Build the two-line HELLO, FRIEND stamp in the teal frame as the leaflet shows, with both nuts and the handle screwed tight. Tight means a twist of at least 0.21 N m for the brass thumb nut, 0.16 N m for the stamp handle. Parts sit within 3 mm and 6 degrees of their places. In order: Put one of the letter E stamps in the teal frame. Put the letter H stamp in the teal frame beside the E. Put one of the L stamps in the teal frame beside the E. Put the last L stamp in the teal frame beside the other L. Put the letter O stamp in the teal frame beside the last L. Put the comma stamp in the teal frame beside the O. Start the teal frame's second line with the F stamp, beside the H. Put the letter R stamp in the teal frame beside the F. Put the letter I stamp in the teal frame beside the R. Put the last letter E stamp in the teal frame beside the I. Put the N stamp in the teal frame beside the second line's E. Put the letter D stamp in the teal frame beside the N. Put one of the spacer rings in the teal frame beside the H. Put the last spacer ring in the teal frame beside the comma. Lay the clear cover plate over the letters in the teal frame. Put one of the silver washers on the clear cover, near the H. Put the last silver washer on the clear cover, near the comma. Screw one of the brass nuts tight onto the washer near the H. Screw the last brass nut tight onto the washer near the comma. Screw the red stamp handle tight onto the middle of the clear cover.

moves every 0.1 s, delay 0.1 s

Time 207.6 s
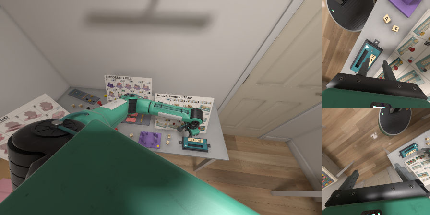C552 R634585256500600499413500549110e653569174 L546674327500600501470499595040e457614344 E529552

L453485504499482500500e456493503
L453486504499483500500
L454487503500482501500
L456489502500482501500
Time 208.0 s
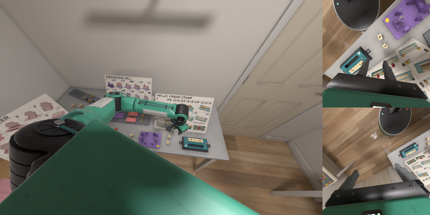C552 R634585256500600499413500549110e653569174 L527668329500600500446500584040e437612345 E529552

L457491502500482500500
L458493504500482500500
L458496504500482500500
L457497504499483501500
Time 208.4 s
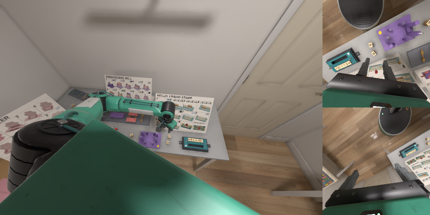C552 R634585256500600499413500549110e653569174 L509664331500600500425500566040e419609343 E529552

L458498504499483500500
L458499503500482500500
L458501503500482500500
L459501503500482500500e463478487
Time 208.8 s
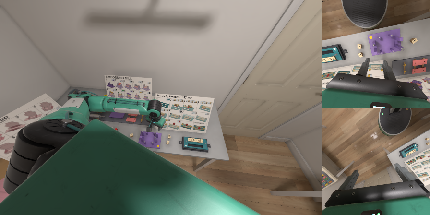C552 R634585256500600499413500549110e653569174 L492664333500600500410500545040e401603337 E529552

L460501504500482500500e466476487
L461502505500482501500e469476486
L461502504500482500500
L461502502500482500500
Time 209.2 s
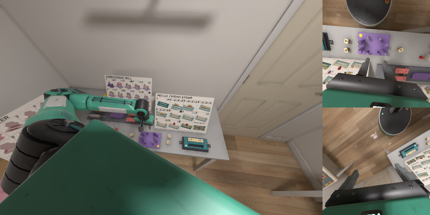C552 R634585256500600499413500549110e653570174 L475665335500600500402500519040e385593331 E529552

L461504502500483500500
L461507502500483500500
L463510502500482500500
L466515502500482500500
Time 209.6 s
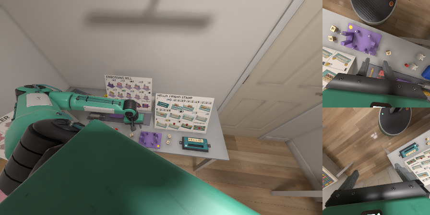C552 R634585257500600499413500549110e653569174 L457668336500600500401500490040e372579323 E529552

L471524502500483500500
L475532501500484500500
L483534500500487500500
L490532499500490500500
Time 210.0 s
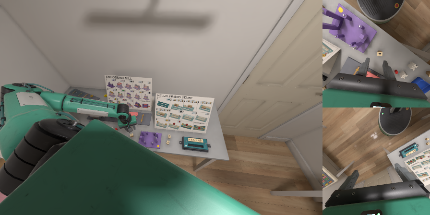C552 R634585257500600499413500549110e653569174 L447679337500600499405500469040e369576320 E529552

L494524499500493500500
L496517499500494500500
L497512498
L499510497
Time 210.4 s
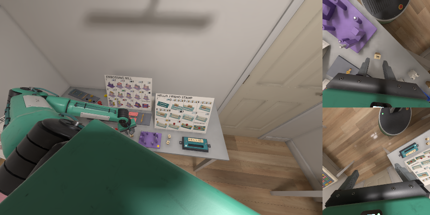C552 R634585257500600499413500549110e653569174 L445689337500600499409500459040e370581319 E529552

L499509498
L499508499
L499506499
L500504499
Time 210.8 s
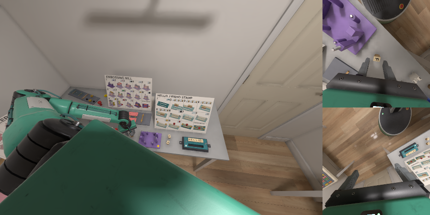C552 R634585257500600499413500549110e653569174 L445692337500600499409500459040e371583319 E529552

L500502499
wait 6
L500500499
hold
hold
hold
L499502500501500500496
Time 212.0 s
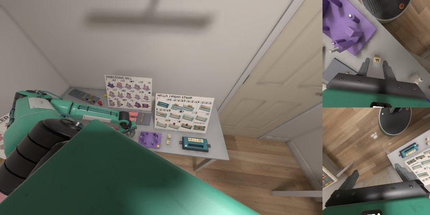C552 R634585257500600499413500549110e653569174 L445694337500600499409500459040e371584319 E529552

L498504501
L498507501500500500500
L498509501
L498510500
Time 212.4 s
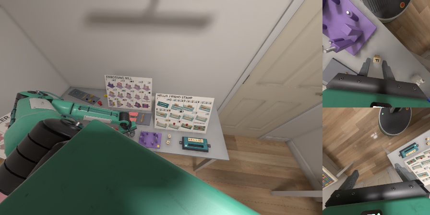C552 R634585257500600499413500549110e653569174 L444696337500600499409500459036e371585319 E529552

L498509500
L499507500
L499505500
hold
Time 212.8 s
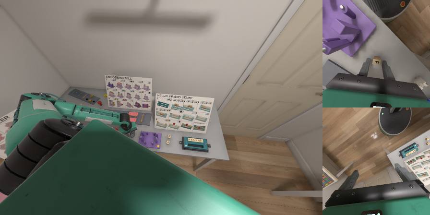C552 R634585257500600499413500549110e653569174 L444700338500600499409500459036e372588319 E529552

L500501499
hold
hold
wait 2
L499499499500500500464
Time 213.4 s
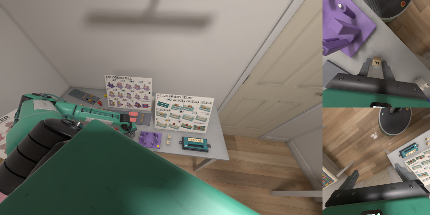C552 R634585257500600499413500549110e653569174 L444701338500600499409500459036e373589319 E529552

hold
L500499499
hold
hold
hold
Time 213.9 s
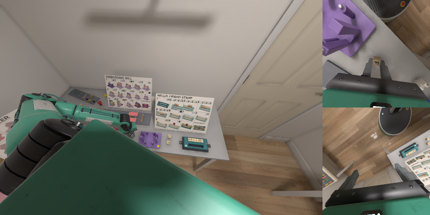C552 R634585257500600499413500549110e653569174 L444700337500600499409500459023e373588319 E529552

L499491499
L500481499
L501470500500501500500
L503463501500502500500
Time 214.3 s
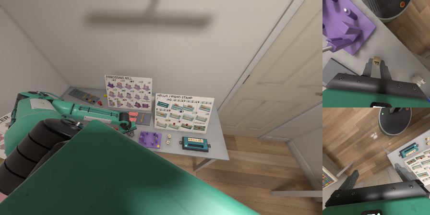C552 R634585257500600499413500549110e653569174 L444695337500600500409500459023e372586319 E529552

L506457500500505500500
L511454498500508500500
L517454495500511500500
L521457493500514500500
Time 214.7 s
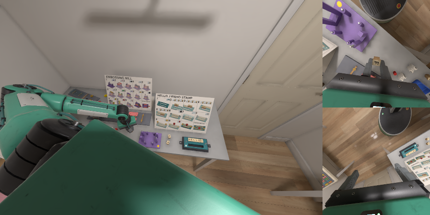C552 R634585257500600499413500549110e653569174 L448677337500600500405500468023e369577319 E529552

L524467493499517500500e507503509
L527478494500518500500e512512512
L528487494500518500500
L528491494500518500500
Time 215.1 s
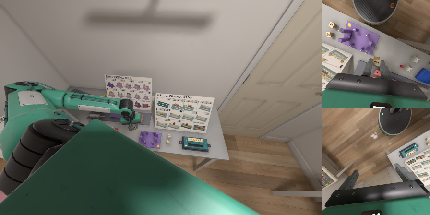C552 R634585257500600499413500549110e653570175 L459664335500600500400500492023e371577322 E529552

L529494494500518500500
L529496494500518500500
L530497494500517500500
L530498495500517500500
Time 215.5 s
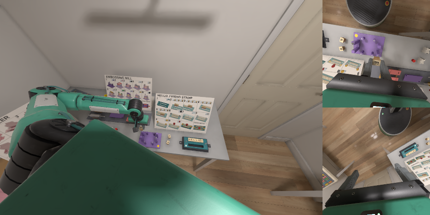C552 R634585257500600499413500549110e653569174 L471662333500600500402500518023e379587328 E529552

L530499495500518500500
L530499494500518500500
L529499494500518500500
L529500493500518500500
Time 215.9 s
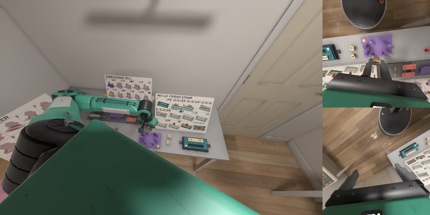C552 R634585256500600499413500549110e653569174 L485662330499600499411500546023e393599334 E529552

L530500493500518499500
L531500494501517499500
L531500494501517500500e535511513
L531501492500518500500
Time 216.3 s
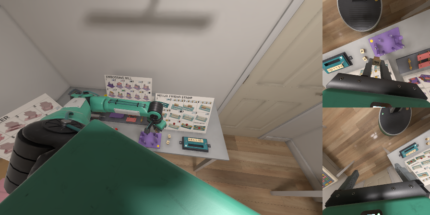C552 R634585256500600499413500549110e653569174 L497662328500600500424500565023e403604338 E529552

L531502493500518500500
L531504493500518500500
L532506493500518500500
L533507493500518499500
